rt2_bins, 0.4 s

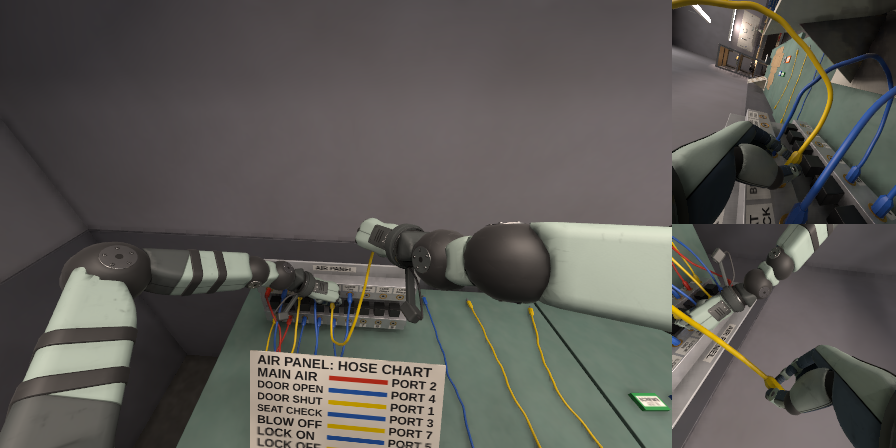R 501 -35 1301, 73 -19 -66, 37 92 14, 2, tips 14 29 104, 14 51 105, 6 38 52, -9 37 47. L 543 66 1027, 33 -12 -94, 0 99 -13, 2, tips 14 -30 105, 13 -52 105, 6 -38 53, -9 -36 47. Base. Camera 143 10 1598, 81 9 -58, 11 -99 0

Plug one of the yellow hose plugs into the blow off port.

0 128 128 128 128 128 128 255 128 128 128 128 128 128 128 128 128 128 128 128 131 128 129 129 123 130 255 128 128 128 128 128 128 128 128 128 128 128 128 128 128 128
